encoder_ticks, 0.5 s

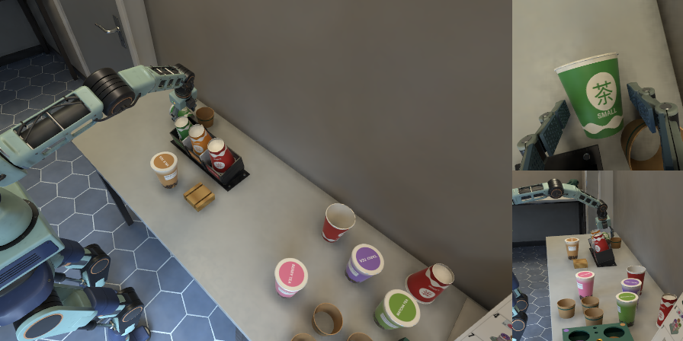R joints 2 75 32 51 -16 45 -80, 726 232 42, 16 35 -92, 98 4 19, 85. Torso joints 406. Base. Camera 175 -659 915, 49 40 -78, 69 -72 6
2065,2904,2411,2631,1869,2562,1136,85,406,0,0,2048

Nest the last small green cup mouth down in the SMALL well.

2063,2911,2410,2627,1868,2557,1134,57,406,0,0,2048
